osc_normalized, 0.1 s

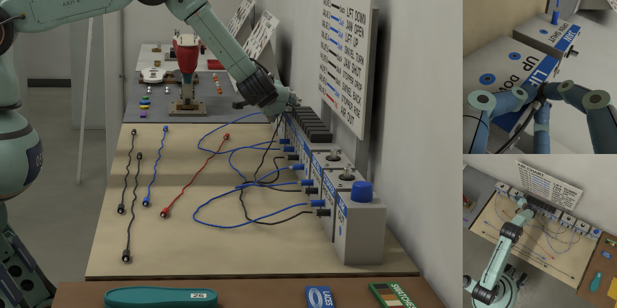R 671 267 898, 36 86 -37, 31 27 91, 10, tips 0 -12 145, 13 6 145, -9 8 145. Base. Camera 401 -1763 1344, 7 96 -28, 100 -6 2

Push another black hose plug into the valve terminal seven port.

[0.000, 0.000, 0.000, 0.000, 0.000, 0.000, 1.00, 0.000, 0.000, 0.000, 0.000, 0.000, 0.000, 0.000, 0.000, 0.000, 0.000, 0.000, 0.000]
